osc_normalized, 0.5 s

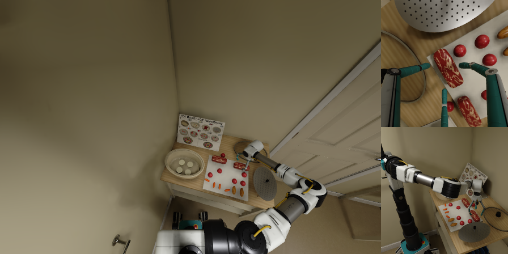R 518 -455 74, 0 0 -100, -27 96 0, 88, tips 0 -50 200, 44 25 200, -44 25 199. Base. Camera 50 -12 1195, 61 1 -79, 0 -100 -1

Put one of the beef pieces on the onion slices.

[0.001, 0.003, -0.075, 0.002, 0.002, -0.003, -0.01, 0.000, 0.000, 0.000, 0.000, 0.000, 0.000, 0.000, 0.000, 0.000, 0.000, 0.000, 0.000]
